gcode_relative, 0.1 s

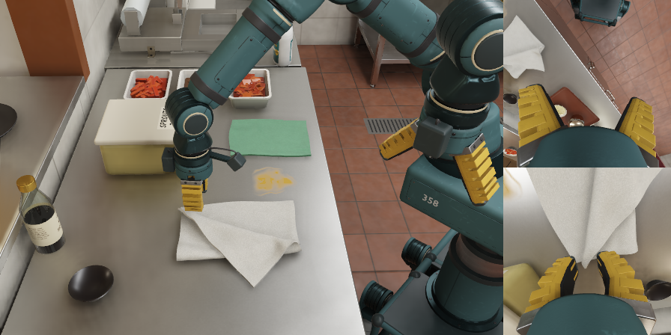R 534 -450 83, 0 0 -100, 78 63 0, 31. L 463 -46 335, 0 0 -100, 0 100 0, 87. Camera 965 105 752, -55 -52 -65, -69 73 0

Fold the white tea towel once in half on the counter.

T1 G91 G1 X1.9 Y12.7 Z-0.8 A-0.1 B-0.1 C-3.9 S29.1
